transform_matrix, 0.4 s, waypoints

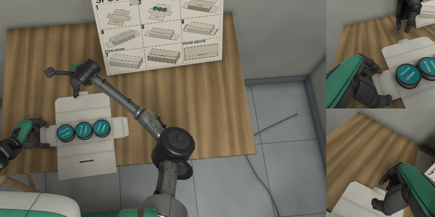R 583 14 71, -29 27 -92, 96 11 -27, 21, tips 15 22 124, 15 72 125, 6 43 74, -10 40 66, -22 39 59. L 444 121 20, 5 -45 -89, -99 -11 0, 37, tips 15 -11 125, 16 -80 126, 6 -45 63, -10 -43 56, -22 -42 51. Base. Camera 63 -249 1241, 35 -2 -94, -7 -100 0
right matrix: -0.028 0.955 -0.295 0.583 0.955 0.113 0.274 0.014 0.295 -0.274 -0.915 0.071; gripper: 0.021; thumb: 0.015 0.022 0.124; index: 0.015 0.072 0.125; middle: 0.006 0.043 0.074; ring: -0.010 0.040 0.066; little: -0.022 0.039 0.059
left matrix: 0.099 -0.994 0.045 0.444 -0.886 -0.109 -0.451 0.121 0.453 0.005 -0.891 0.020; gripper: 0.037; thumb: 0.015 -0.011 0.125; index: 0.016 -0.080 0.126; middle: 0.006 -0.045 0.063; ring: -0.010 -0.043 0.056; little: -0.022 -0.042 0.051
base: 0.000 0.000 0.000

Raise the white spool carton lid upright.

right matrix: -0.020 0.952 -0.306 0.584 0.955 0.109 0.277 0.014 0.297 -0.286 -0.911 0.067; index: 0.014 0.072 0.125; ring: -0.010 0.040 0.065; little: -0.021 0.039 0.059
left matrix: 0.100 -0.993 0.054 0.443 -0.885 -0.114 -0.451 0.124 0.454 -0.003 -0.891 0.022; gripper: 0.022; thumb: 0.017 -0.037 0.120; index: 0.018 -0.053 0.120; ring: -0.011 -0.044 0.055; little: -0.021 -0.041 0.051
